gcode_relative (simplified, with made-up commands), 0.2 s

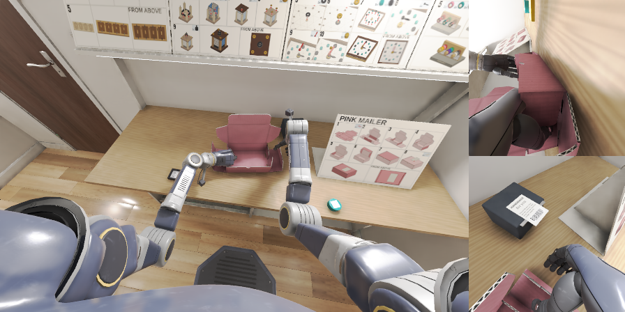R 631 -157 853, 19 44 -88, 32 -87 -37, 58, tips 15 10 124, 21 83 125, 4 84 126, -13 84 121, -27 86 109. L 585 103 802, 78 -5 -63, 2 100 -5, 0, tips 14 -44 122, 23 -57 126, 7 -54 124, -11 -43 56, -22 -42 51. Base. Camera 104 10 1472, 59 8 -81, 14 -99 0

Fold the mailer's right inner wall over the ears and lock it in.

T1 G91 G1 X-0.2 Y8.3 Z-21.7 A0.0 B0.0 C0.0 S58.4
